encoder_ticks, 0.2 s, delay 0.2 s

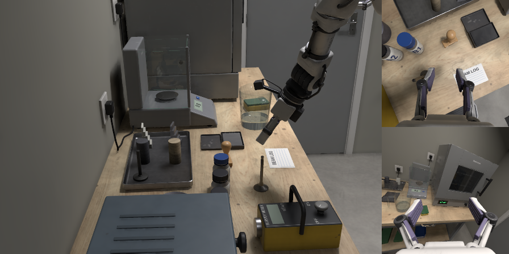R joints 163 22 126 134 -46 -13, 610 -223 1327, 87 48 -7, 47 -81 35, 96. L joints 146 35 127 54 29 113, 521 406 1029, 46 16 -87, 33 -95 0, 48. Torso joints 731. Camera -65 1260 1527, 66 -63 -42, -70 -71 -4
3900,2296,3486,3575,1520,1904,96,3709,2444,3488,2666,2379,3334,48,731

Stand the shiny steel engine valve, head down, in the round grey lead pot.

3902,2295,3487,3576,1519,1904,96,3744,2521,3507,2696,2454,3289,48,731
